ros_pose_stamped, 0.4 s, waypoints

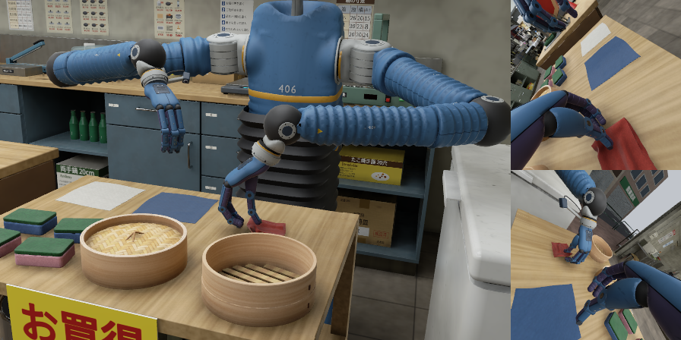R 639 -152 912, 6 6 -100, 71 70 9, 39, tips 15 14 144, 23 69 142, 6 68 142, -10 69 138. L 694 72 778, -4 13 -99, -27 95 14, 24, tips 15 -22 144, 23 -61 143, 6 -61 142, -11 -62 138. Camera 1719 409 1229, -91 -29 -30, -31 95 3
right_pose: {position: {x: 0.6386, y: -0.1518, z: 0.9118}, orientation: {x: 0.383, y: 0.923, z: 0.041, w: 0.016}}
right_gripper: {position: 0.0395}
right_thumb: {thumb_x: 0.0149, thumb_y: 0.0141, thumb_z: 0.1444}
right_index: {index_x: 0.0230, index_y: 0.0686, index_z: 0.1421}
right_middle: {middle_x: 0.0064, middle_y: 0.0684, middle_z: 0.1422}
right_ring: {ring_x: -0.0104, ring_y: 0.0694, ring_z: 0.1377}
left_pose: {position: {x: 0.6938, y: 0.0723, z: 0.7781}, orientation: {x: 0.138, y: -0.988, z: -0.069, w: 0.008}}
left_gripper: {position: 0.0238}
left_thumb: {thumb_x: 0.0145, thumb_y: -0.0222, thumb_z: 0.1444}
left_index: {index_x: 0.0234, index_y: -0.0609, index_z: 0.1426}
left_middle: {middle_x: 0.0063, middle_y: -0.0611, middle_z: 0.1424}
left_ring: {ring_x: -0.0110, ring_y: -0.0616, ring_z: 0.1377}

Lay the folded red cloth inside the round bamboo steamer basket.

right_pose: {position: {x: 0.6387, y: -0.1519, z: 0.9118}, orientation: {x: 0.384, y: 0.922, z: 0.041, w: 0.016}}
right_thumb: {thumb_x: 0.0150, thumb_y: 0.0140, thumb_z: 0.1444}
right_index: {index_x: 0.0229, index_y: 0.0683, index_z: 0.1421}
right_middle: {middle_x: 0.0064, middle_y: 0.0685, middle_z: 0.1421}
right_ring: {ring_x: -0.0104, ring_y: 0.0700, ring_z: 0.1377}
left_pose: {position: {x: 0.6936, y: 0.0744, z: 0.7653}, orientation: {x: 0.135, y: -0.988, z: -0.071, w: 0.008}}
left_gripper: {position: 0.0175}
left_thumb: {thumb_x: 0.0150, thumb_y: -0.0273, thumb_z: 0.1444}
left_index: {index_x: 0.0224, index_y: -0.0566, index_z: 0.1411}
left_middle: {middle_x: 0.0063, middle_y: -0.0596, middle_z: 0.1419}
left_ring: {ring_x: -0.0104, ring_y: -0.0554, ring_z: 0.1377}
